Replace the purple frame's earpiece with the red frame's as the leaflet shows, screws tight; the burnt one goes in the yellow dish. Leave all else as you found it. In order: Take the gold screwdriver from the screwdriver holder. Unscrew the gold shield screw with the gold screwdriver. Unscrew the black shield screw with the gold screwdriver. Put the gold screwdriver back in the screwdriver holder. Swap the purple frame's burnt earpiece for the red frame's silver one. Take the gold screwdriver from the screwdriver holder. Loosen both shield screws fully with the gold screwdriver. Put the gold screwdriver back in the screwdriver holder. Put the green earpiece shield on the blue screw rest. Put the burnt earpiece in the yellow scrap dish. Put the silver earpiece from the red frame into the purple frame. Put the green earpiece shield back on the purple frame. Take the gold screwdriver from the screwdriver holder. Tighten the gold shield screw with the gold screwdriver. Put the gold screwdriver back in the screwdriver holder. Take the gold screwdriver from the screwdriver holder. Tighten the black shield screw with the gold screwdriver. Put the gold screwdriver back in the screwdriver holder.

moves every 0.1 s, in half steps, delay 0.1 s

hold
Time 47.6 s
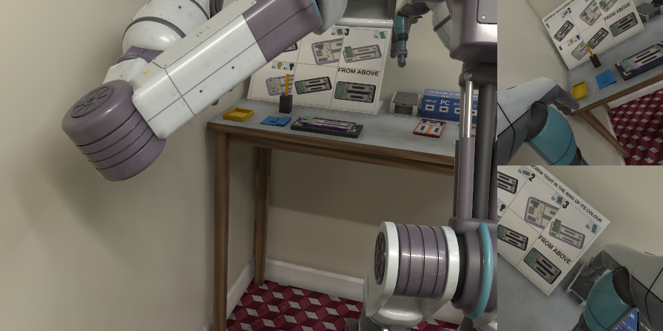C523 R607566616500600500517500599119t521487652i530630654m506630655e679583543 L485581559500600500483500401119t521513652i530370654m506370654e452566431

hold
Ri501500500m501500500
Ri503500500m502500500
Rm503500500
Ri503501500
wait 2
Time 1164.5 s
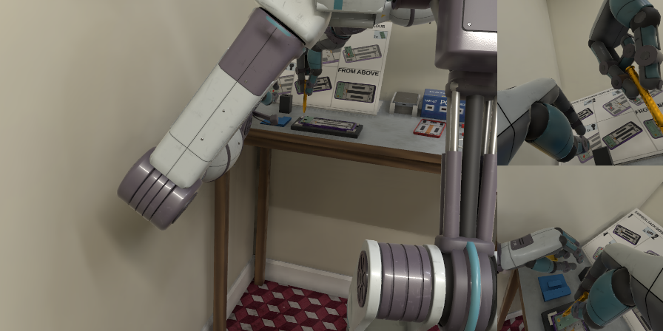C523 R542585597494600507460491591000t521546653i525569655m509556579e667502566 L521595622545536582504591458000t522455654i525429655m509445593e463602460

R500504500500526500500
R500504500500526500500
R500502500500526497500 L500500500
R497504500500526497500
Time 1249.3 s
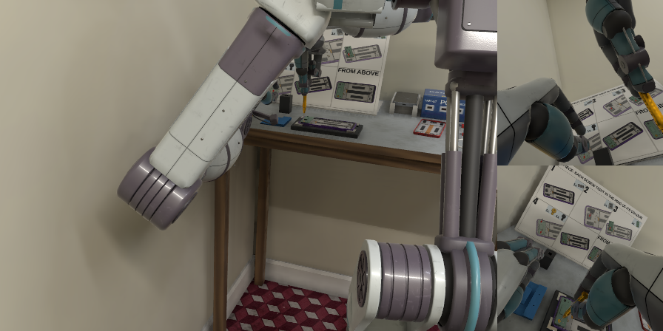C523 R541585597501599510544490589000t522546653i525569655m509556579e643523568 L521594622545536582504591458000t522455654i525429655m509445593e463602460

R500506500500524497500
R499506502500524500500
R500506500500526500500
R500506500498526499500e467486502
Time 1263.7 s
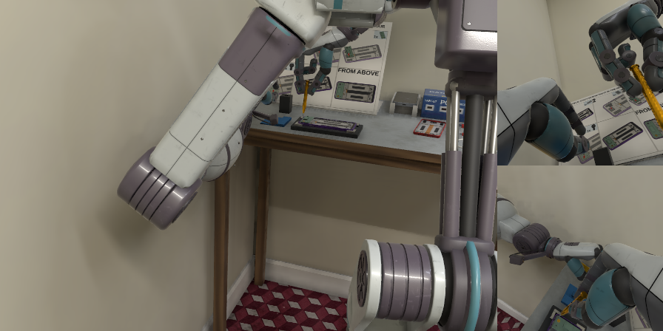C523 R542585598487599499405488527000t527545653i525569655m509556579e662470562 L521594622545536582504591458000t522455654i525429655m509445593e463601460

R503492500t497508498i501493498
R503494500t496508498i501492497e497490498
Ri502491497
Rt499509497i502490496
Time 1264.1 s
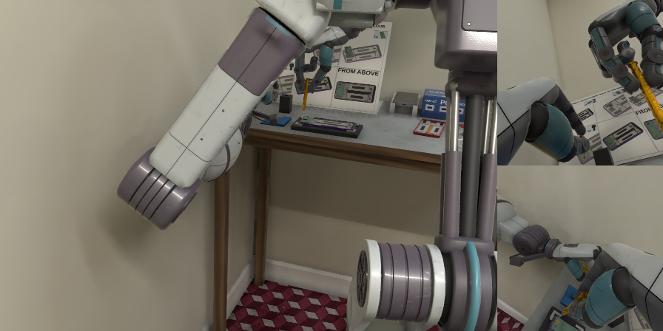C523 R542584598487599500405488527000t524545653i524570655m509556579e661468561 L521594622545536582504591458000t522455654i525429655m509445593e463601460

hold
Ri501490497
R498498499t500508498i501492498
R496500499501492498500
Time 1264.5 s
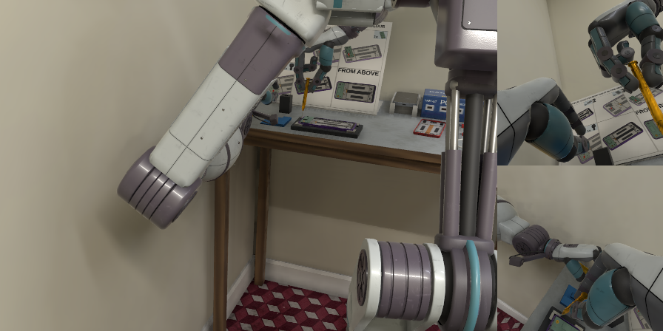C523 R542584598487599500405488527000t523545653i524570655m509556579e661467561 L521594622545536582504591458000t522455654i525429655m509445593e463601460

R496500499500484497500
R498500503501476496500
R498496503502470497500
R496498502502460497500t500509497i501490496
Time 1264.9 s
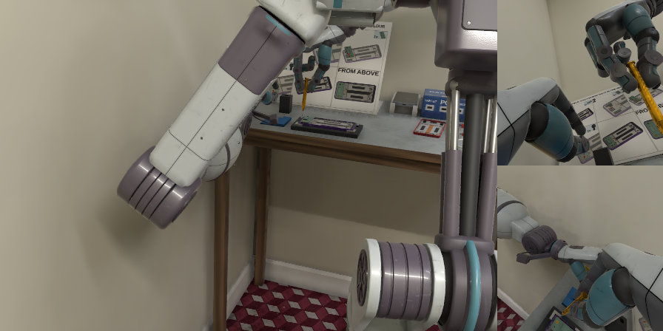C523 R541584598490600499401490514000t523545653i525570655m509556579e666477563 L521594622545536582504591458000t522455654i525429655m509445593e463601460

R496498499502450497500t500511497i502488496
R494500501500442497500t500513496i502486495
R493500503500434497500t501514495i503485494
R493500503501424496500t501516494i503483493
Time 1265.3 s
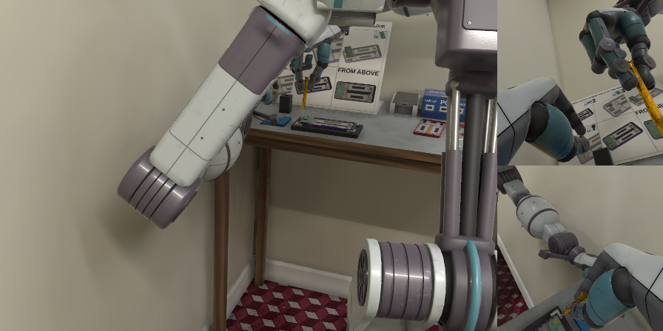C523 R541583598493600497403492475000t523545653i524569655m509556579e668498565 L521594622545536582504591458000t522455654i525429655m509445593e463601460

R493498503501418496500t501518494i503481493
R493498503501414496500i503482493
R492498504502414494500e386532513
R495500504502414494500e384550505
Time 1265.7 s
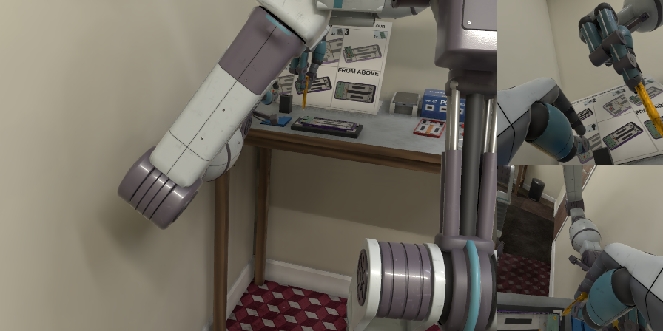C523 R540583599496600496435494424000t522546653i525569655m509556579e652509568 L521594622545536582504591458000t522455654i525429655m509445593e463601460

R499502504501414496500e386540499
R503498507501414496500
R501500506501414496500
R500498507503414495500
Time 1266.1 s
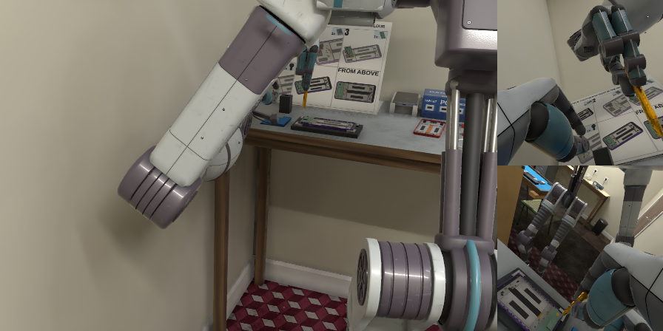C523 R541583600499600495494495400000t521546653i525569655m509556579e630516569 L521594622545536582504591458000t522455654i525429655m509445593e463601460

R501498508503412495500
R504498508503412495500
R505500506502414497500e453460494
R506498509504414498500
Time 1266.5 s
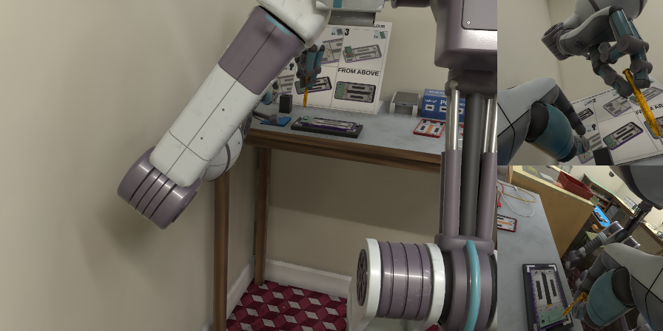C523 R542583602502600496555496417000t521546653i525569655m509556579e614512567 L521594622545536582504591458000t522455654i525429655m509445593e463601460

R506498509504414498500
R506498509504414498500
R506500509504412498500e517478504
R509500509504412498500e537502506
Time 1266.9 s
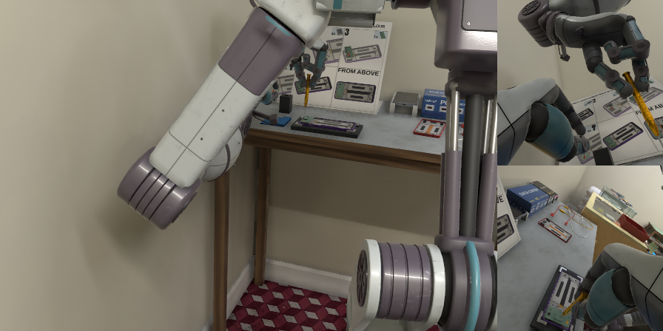C523 R543583604503600499594496466000t521546653i525569655m509556579e611504567 L521594622545536582504591458000t522455654i525429655m509445593e463601460

R509500509503414500500e552514509
R508498510503414500500e560516508
R506504509502414501500t504518494e570524508
R503498509503414502500e579520506
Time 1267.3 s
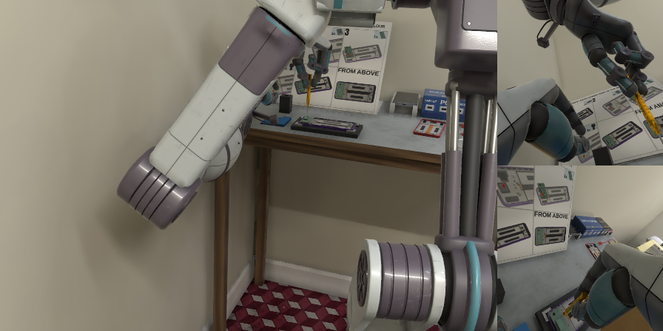C523 R545583605504600501596496529000t521546653i525569655m509556579e621506569 L521594622545536582504591458000t522455654i525429655m509445593e463601460

R504502508503412502500e587524505
R504502508503412502500e595528500
R504498508503414502500
R505500506502414504500e596480496
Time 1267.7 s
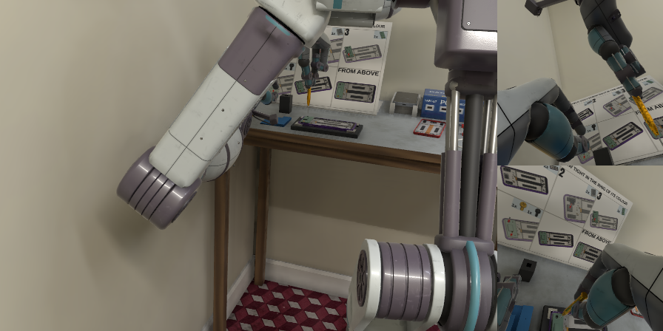C523 R546583608502600503559497581000t521546653i525569655m509556579e639511569 L521594622545536582504591458000t522455654i525429655m509445593e463601460

R504500505502412504500
R500500503500412503500 L502502504
R500498503500412503500 L505498511
R499500502499412504500 L504502512
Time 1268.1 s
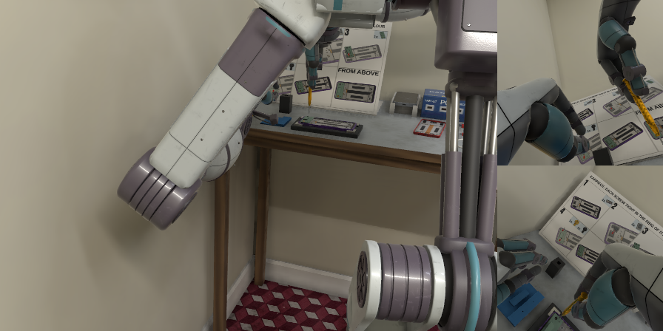C523 R546583609500600503499497600000t521546653i525568655m509556579e657506568 L521594622545536582504591458000t522455654i525429655m509445593e463602460

R500502503498414506500 L504500512
R500500503499422504500 L505498513
R499498502499432504500 L506498516
R497498500499442504500 L504498515
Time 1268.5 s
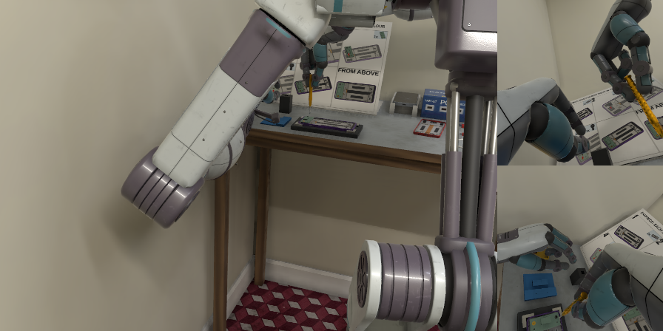C523 R547584609498600502443497582000t521546653i525568655m509556579e672503564 L523594625545536582504591458000t522455654i525429655m509445593e464602463

R498502499499452504500e512464494 L504498515
R500500500498464503500 L504498515
R499496502498476503500 L502498514
R498504499498490503500 L503502509
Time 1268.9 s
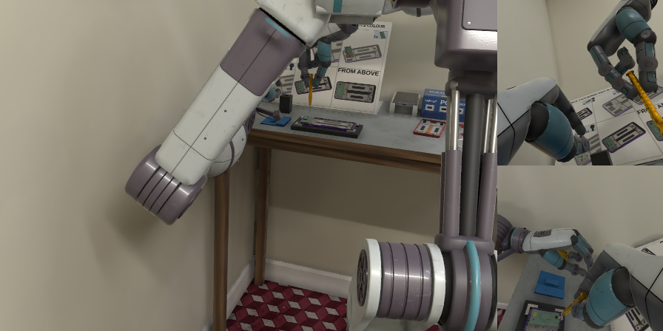C523 R546584609497600501420497560000t521546653i525568655m509556579e675496563 L523594629545536582504591458000t522455654i525429655m509445593e465603466

R500502500499502502500t504515495i502485495 L503498509
R501504498499508502500t504509497i501491497
R500504500500508500500t504507498i501493498
hold
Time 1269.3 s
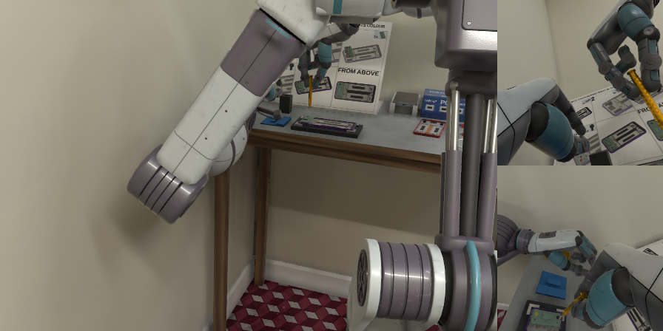C523 R546584609495600500421496561000t522545653i524569655m509556579e675497563 L524594630545536582504591458000t522455654i525429655m509445593e465603468

Rt502508498 L500500500
hold
hold
R502496501502502501500 L496498488
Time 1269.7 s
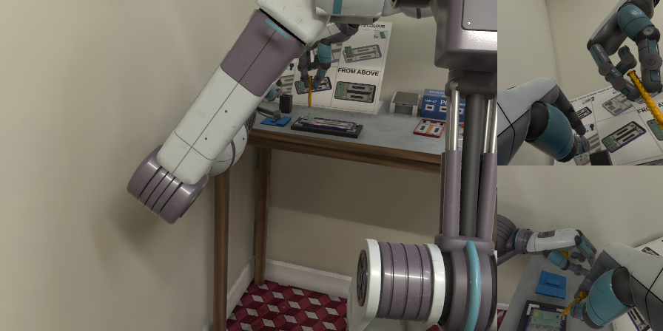C523 R546585609496600501421496562000t523545653i524569655m509556579e675497563 L524594630545536582504591458000t522455654i525429655m509445593e465603468

R503490500502504501500 L491498474
R501486498499504502500e503488500 L490498466
R501482498499504502500 L490498462
R500480500500504500500 L490500459
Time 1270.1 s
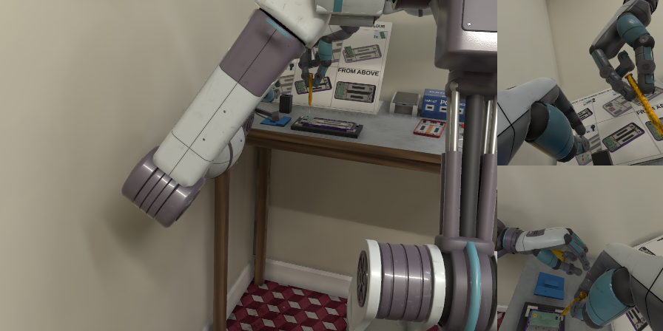C523 R547583609495600501423496564000t523545653i524569655m509556579e676496563 L522594625545536582504591458000t522455654i525429655m509445593e464602464

R498478506500504500500 L490498459
R494480513500504500500 L490502459
R491478520500504500500t500508497 L487500459
R485476531502504501500 L487500459
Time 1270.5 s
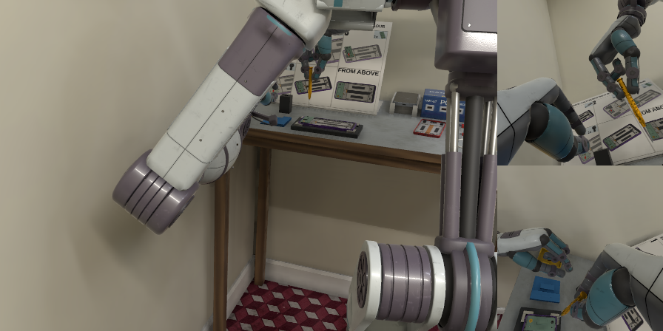C523 R546578611495600501425495566000t523545653i524569655m509556579e676494563 L520593616545536582504591458000t522455654i525429655m509445593e462601454

R484478540 L489500463
R484486545499504502500 L491502467
R481492548499504502500 L492500473
R480494550502504501500 L494502484
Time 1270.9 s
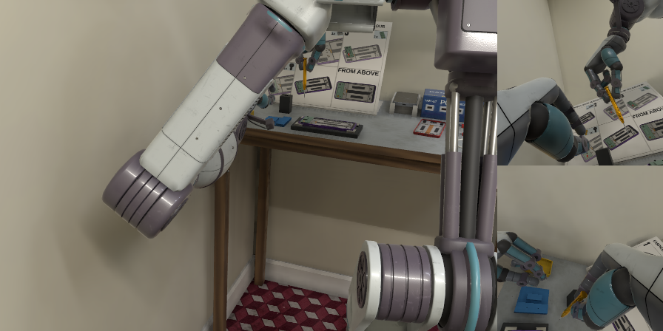C523 R542574620494600501427495568000t522545653i524569655m509556579e671492564 L518593608545536582504591458000t522455654i525429655m509445593e460598446

R476492552502504501500t501509498i502491497
R475494550502504501500 L500500500
R476496549502504501500t500508498i501492497e460502509
R479500544502504501500t501510497i501490496
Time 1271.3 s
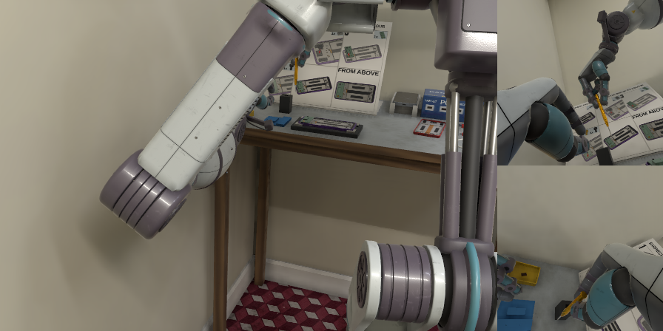C523 R537573631493600501429494570000t522545653i525569655m509556579e663494566 L517593606545536582504591458000t522455654i525429655m509445593e460597444

R483502539502504501500t501512496i501488496
R488510531502504501500t502513495i502487495
R490508525502504501500t501507498i501492498
R494508515502504501500
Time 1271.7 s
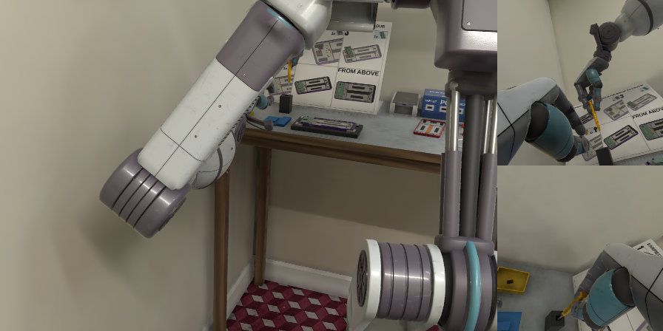C523 R534574638493600502431494572000t522546653i525569655m509556579e656496568 L517593606545536582504591458000t522455654i525429655m509445593e460597444

R497508508
R499508502t501508498
R500508500
hold
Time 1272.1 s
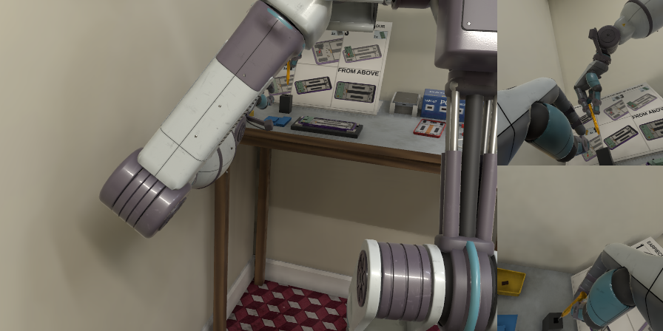C523 R533575640492600502432493573000t521545653i524569655m509556579e655497568 L517593606545536582504591458000t522455654i525429655m509445593e460597444

hold
hold
R498500499502500501500
R498502499503500502500
R500504497503500502500
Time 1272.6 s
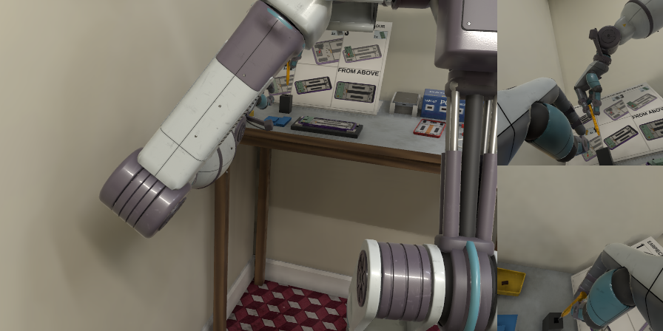C523 R533576640492600503432492573000t521545653i524569655m509556579e655498568 L517593606545536582504591458000t522455654i525429655m509445593e460597444

R500506497503500502500
R500508497503502502500
R501510498503502502500
R501512498
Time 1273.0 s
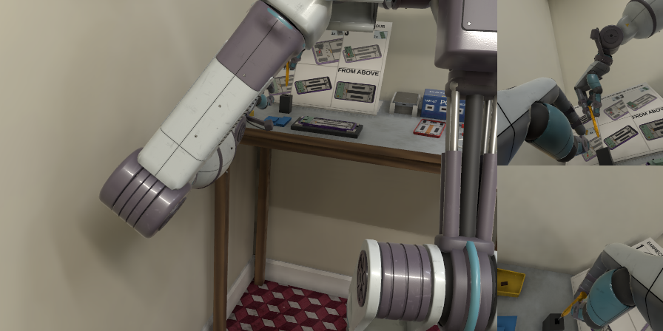C523 R533577640490599505432489573000t521545653i524569655m509556579e656498568 L517593606545536582504591458000t522455654i525429655m509445593e460597444

R500516500
R500520500
R499520502
R500518500
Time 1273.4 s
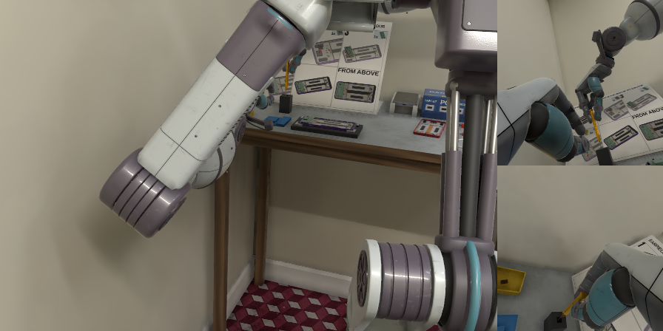C523 R533580639490599506433488573000t521545653i524569655m509556579e656501568 L517593606545536582504591458000t522455654i525429655m509445593e460597444

R500518500
R501514498
R500510500
hold
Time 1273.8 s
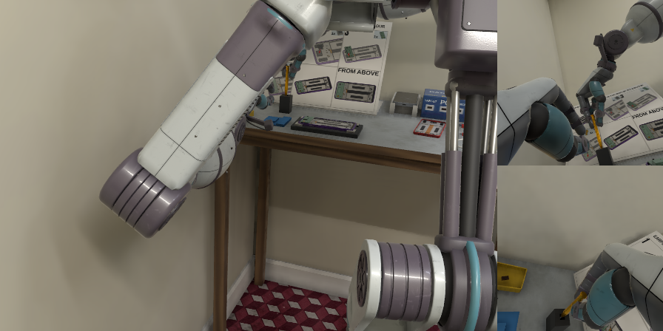C523 R533584639490599506433488573000t521545653i524569655m509556579e656503568 L517593606545536582504591458000t522455654i525429655m509445593e460597444

R500502500
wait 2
R502500501
hold
R500502503
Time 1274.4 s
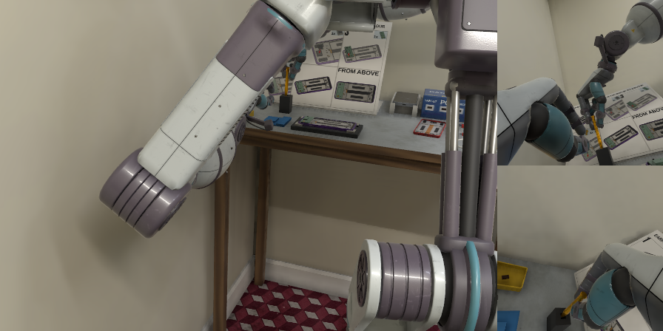C523 R533585640490599506433488573000t521545653i524569655m509556579e656503568 L517593606545536582504591458000t522455654i525429655m509445593e460597444

R500502503
R502502501
R500502500
hold
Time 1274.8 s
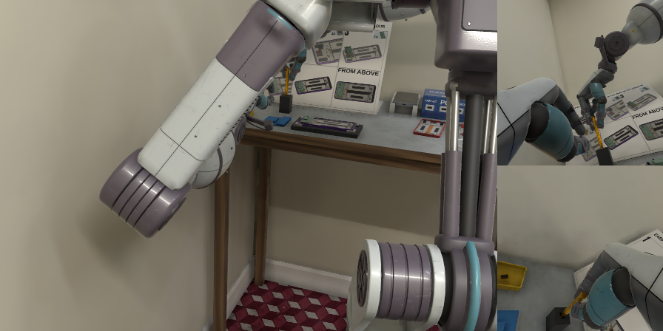C523 R533585640490599506433488573000t521545653i524569655m509556579e656503568 L517593606545536582504591458000t522455654i525429655m509445593e460597444

hold
R500502500
hold
Rt501510497i501490496
R500504500t502512496i502488495
R500506500t502514496i502487495
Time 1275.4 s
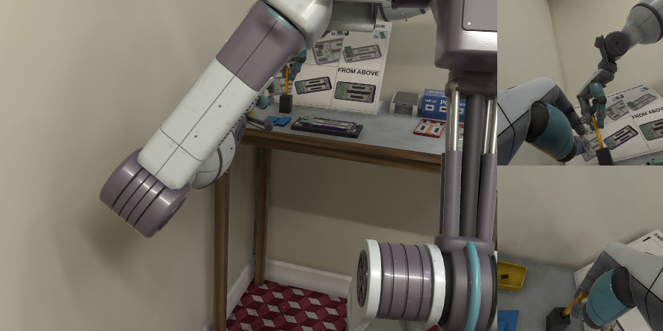C523 R533585640490599506433488573000t521545653i525568655m509556579e656504568 L517593606545536582504591458000t522455654i525429655m509445593e460597444

R502506501t502511496i502489496
R502508501t501513496i502487496
R499510502t502515495i503485494
R499510502t502516495i503483494
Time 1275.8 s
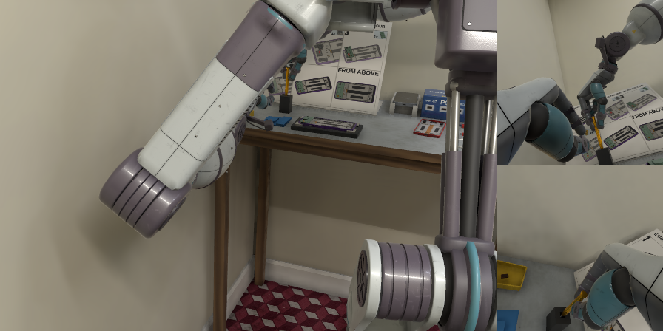C523 R533586640490599506433488573000t521546653i525569655m509556579e656504568 L517593606545536582504591458000t522455654i525429655m509445593e460597444

R499512502t502517494i503482493
R500514500
hold
hold
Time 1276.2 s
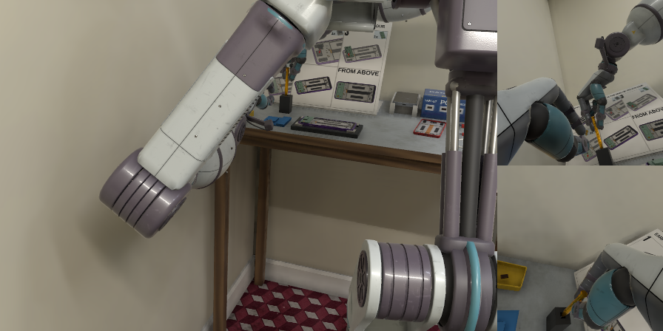C523 R533586640489599507433488573000t521547652i525568655m509556579e656504568 L517593606545536582504591458000t522455654i525429655m509445593e460597444

hold
R500510503t503513496i503486495
R502506501t503510497i502489496
R500504500t502508498i501490497
R500502500t501506499i500493498
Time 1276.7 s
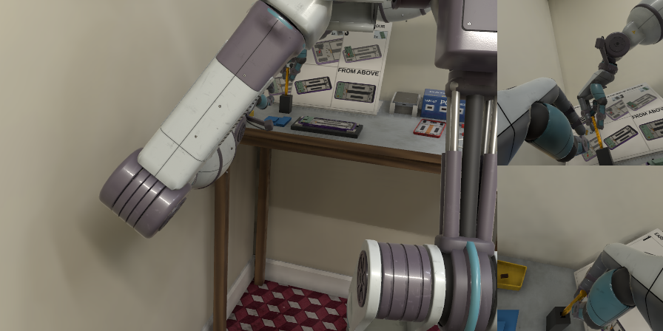C523 R533586640490599506433488573000t521547652i525568655m509556579e656504568 L517593606545536582504591458000t522455654i525429655m509445593e460597444

Rt501502499i501498499
Rt500501500i501500500
Rt500500499i501501500
hold
Rt500497500i499504500m500499503
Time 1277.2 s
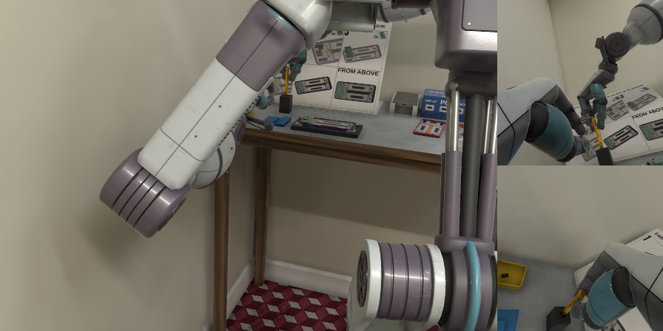C523 R533586640490599506433488573000t521546653i525569655m509556579e656504568 L517593606545536582504591458000t522455654i525429655m509445593e460597444

Rt500493501i498508500m500499507
Rt500491501i498509500m500500507
Rt500494501m500500504
Rm500498505
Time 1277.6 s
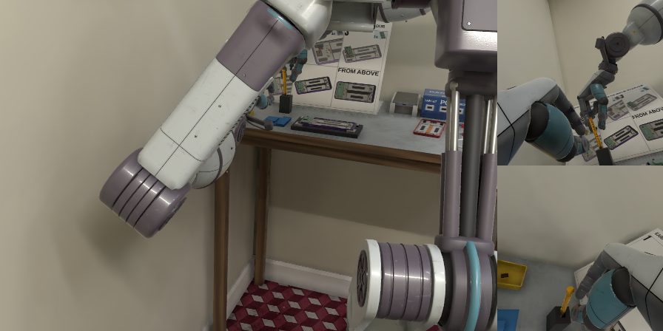C523 R533586640490599506433488573005t521540653i524576655m509555585e656504568 L517593606545536582504591458000t522455654i525429655m509445593e460597444

Rm500498505
Rm500499505
hold
Rm500501502
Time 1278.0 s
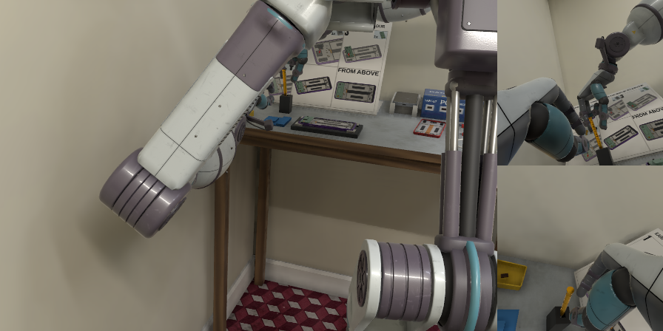C523 R533586640490599506433488573009t521537653i523579655m509553591e656504568 L517593606545536582504591458000t522455654i525429655m509445593e460597444

hold
hold
R498500499502500497500t500497500i499503500
R498498496506500495500t501499500i500501500
R499498494509500491500t500496500i499504500
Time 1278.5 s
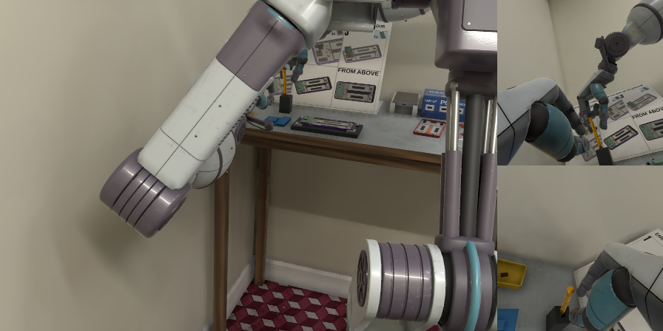C523 R533586640491599508432488573011t521536653i523580655m509554593e655504568 L517593606545536582504591458000t522455654i525429655m509445593e460597444

R499498494510500490500t500499500i500501500
R497498493512500489500t500496500i499504500
R497500493512500489500t500494500i499506500
R497500493510500490500
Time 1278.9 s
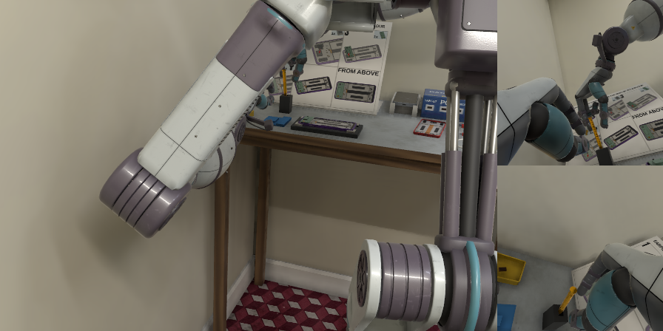C523 R533585639498599516432487572016t521533654i523583655m509554593e654501568 L517593606545536582504591458000t522455654i525429655m509445593e460597444

R493502493510500490500t500501500i500499500e482484502
R491502491509500491500t500501500i500499500
R488502489507500493500t500503500i500497500
R490504490506500495500i500498500
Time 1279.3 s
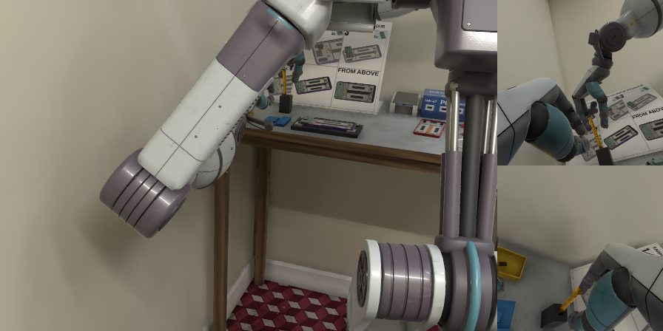C523 R532586638505597522431487571019t521531654i522586655m509554593e651499569 L517593606545536582504591458000t522455654i525429655m509445593e460597444

R491504491t500503500i500497500
R495504494t500503499i500496499
R493502495t501507499i501493499m500500497
Rt500501500i500499500m500500501
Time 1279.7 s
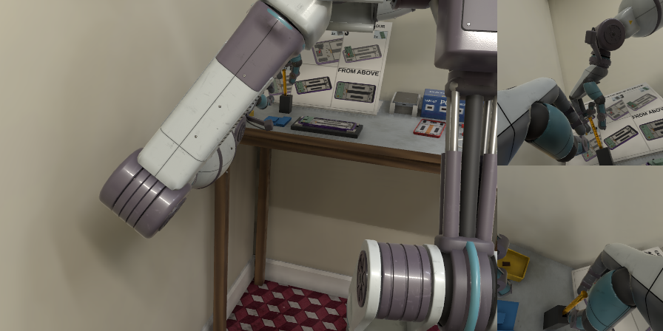C523 R530586636506597524431487571013t521534653i523582655m509554592e649499569 L517593606545536582504591458000t522455654i525429655m509445593e460597444

Rm500500501
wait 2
Rt500501500i500499500
R500500497t500505499i500496499m500500499
Rt500502500i500499500m499500500
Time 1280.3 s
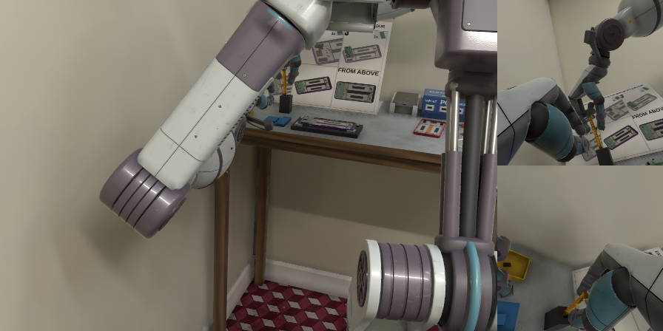C523 R530586636506597524431487571013t521535653i523581655m509554593e648499569 L517593606545536582504591458000t522455654i525429655m509445593e460597444

R498500499t500504500i501496500
Rt500503500m500500501
Rt500504500i501496500
Rt500504500i500496500
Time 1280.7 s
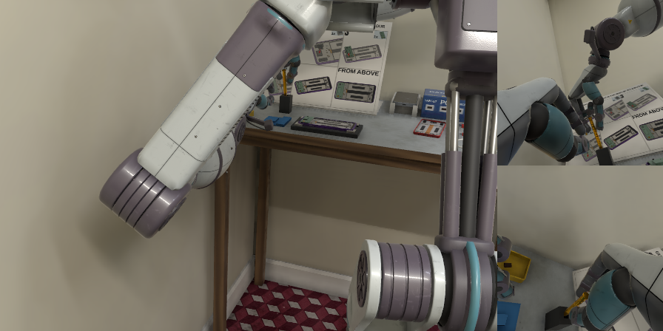C523 R529586636506597524431487571006t522539653i524577655m508554593e648499569 L517593606545536582504591458000t522455654i525429655m509445593e460597444

Rt500504500i500496500
Rt500504500i500496500
Rt499504500i500496500
Rt499504500i500495500
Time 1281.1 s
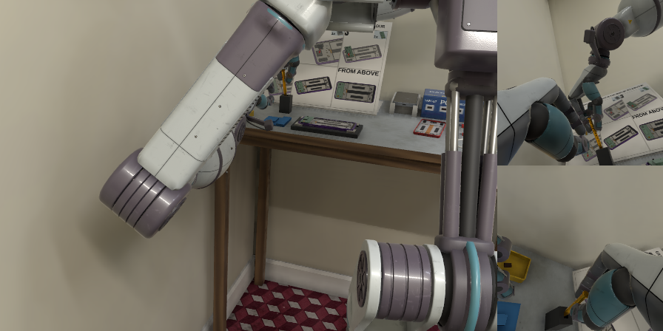C523 R529586636506597524431487571000t522544653i524573655m509554593e648499569 L517593606545536582504591458000t522455654i525429655m509445593e460597444

Rt500501499i500498499
Rt501504498i501495498m500500497
Rt501505498m500499496
Rt501506499i501495499
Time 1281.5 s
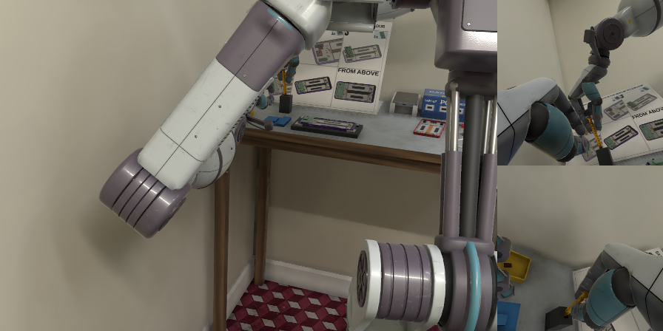C523 R529586636506597524431487571000t521545653i524571655m509554592e648499569 L517593606545536582504591458000t522455654i525429655m509445593e460597444

Rm500500496
Rm500500496
Rm500500496
Rt501506498i501493498m500500496
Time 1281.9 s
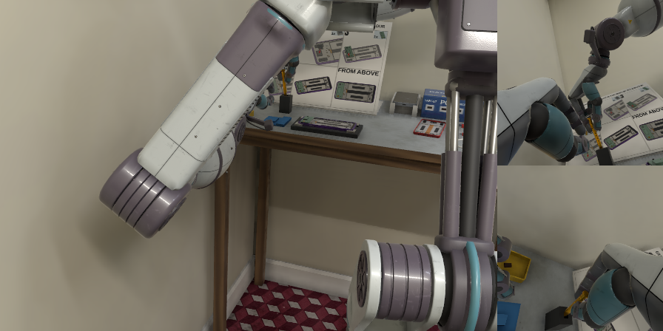C523 R529586636506597524431487571000t521545653i525571655m509554587e648499569 L517593606545536582504591458000t522455654i525429655m509445593e460597444

Rt502511496i502489496m500500496
Rt502512496i502488496m500500496
Rt502513496i502488496m500501497
Rm500501498
